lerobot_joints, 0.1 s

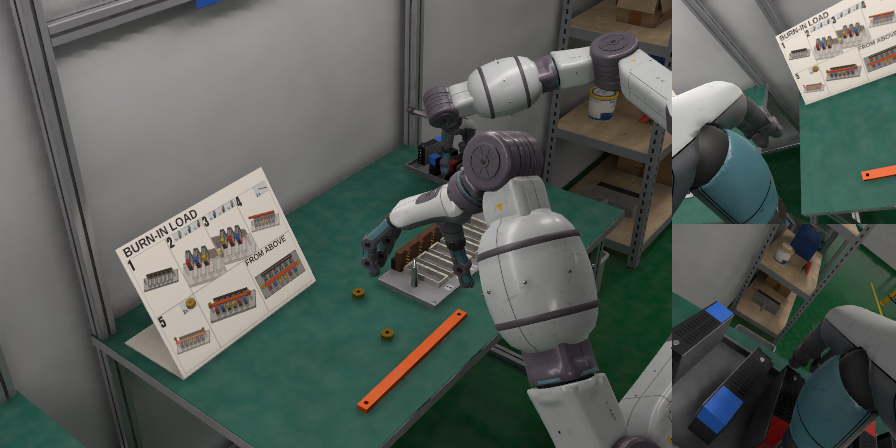R joints 131 57 -117 82 70 -103 135, 745 -592 57, -2 -6 -100, -36 -93 6, 77, tips 22 -8 153, 22 124 154, 8 54 93. L joints 92 71 -14 119 81 -109 34, 566 438 418, 0 0 -100, -100 0 0, 119, tips 21 14 152, 30 -130 154, 6 -130 154. Torso joints 401. Base. Camera 289 1453 1176, 32 -78 -54, -93 -36 -3
{"right_j1.pos": 131.0, "right_j2.pos": 56.8, "right_j3.pos": -116.8, "right_j4.pos": 82.2, "right_j5.pos": 69.8, "right_j6.pos": -102.6, "right_j7.pos": 134.7, "right_grip.pos": 65, "right_thumb_x.pos": 21.6, "right_thumb_y.pos": -8.4, "right_thumb_z.pos": 153.0, "right_index_x.pos": 21.7, "right_index_y.pos": 124.3, "right_index_z.pos": 154.5, "right_middle_x.pos": 8.2, "right_middle_y.pos": 54.2, "right_middle_z.pos": 93.0, "left_j1.pos": 92.3, "left_j2.pos": 71.1, "left_j3.pos": -13.6, "left_j4.pos": 118.8, "left_j5.pos": 80.7, "left_j6.pos": -109.1, "left_j7.pos": 33.6, "left_grip.pos": 100, "left_thumb_x.pos": 21.4, "left_thumb_y.pos": 13.5, "left_thumb_z.pos": 151.9, "left_index_x.pos": 29.9, "left_index_y.pos": -129.6, "left_index_z.pos": 153.6, "left_middle_x.pos": 5.8, "left_middle_y.pos": -130.1, "left_middle_z.pos": 154.5, "t1.pos": 400.6, "forward.pos": 0.0, "left.pos": 0.0, "turn_left.pos": 0.0}

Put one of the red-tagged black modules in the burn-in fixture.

{"right_j1.pos": 131.0, "right_j2.pos": 56.9, "right_j3.pos": -116.8, "right_j4.pos": 82.3, "right_j5.pos": 69.7, "right_j6.pos": -102.6, "right_j7.pos": 134.8, "right_grip.pos": 64, "right_thumb_x.pos": 21.6, "right_thumb_y.pos": -6.9, "right_thumb_z.pos": 153.0, "right_index_x.pos": 21.6, "right_index_y.pos": 123.3, "right_index_z.pos": 154.5, "right_middle_x.pos": 8.4, "right_middle_y.pos": 54.9, "right_middle_z.pos": 93.8, "left_j1.pos": 92.4, "left_j2.pos": 71.0, "left_j3.pos": -13.7, "left_j4.pos": 118.7, "left_j5.pos": 80.7, "left_j6.pos": -109.2, "left_j7.pos": 33.6, "left_grip.pos": 100, "left_thumb_x.pos": 21.4, "left_thumb_y.pos": 13.5, "left_thumb_z.pos": 151.9, "left_index_x.pos": 29.9, "left_index_y.pos": -129.6, "left_index_z.pos": 153.6, "left_middle_x.pos": 5.8, "left_middle_y.pos": -130.1, "left_middle_z.pos": 154.5, "t1.pos": 400.3, "forward.pos": 0.0, "left.pos": 0.0, "turn_left.pos": 0.0}
